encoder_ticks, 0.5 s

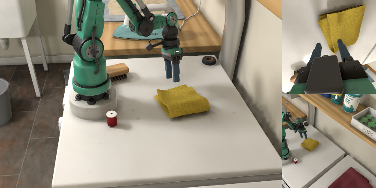R joints -23 14 146 -18 93 9, 254 50 912, 7 -30 -95, 23 -92 31, 44. Camera 59 -775 1428, 9 82 -57, 99 -11 1
1785,2212,3707,1849,3107,2148,44

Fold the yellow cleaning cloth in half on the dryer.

1889,2270,3797,1933,3064,2013,44
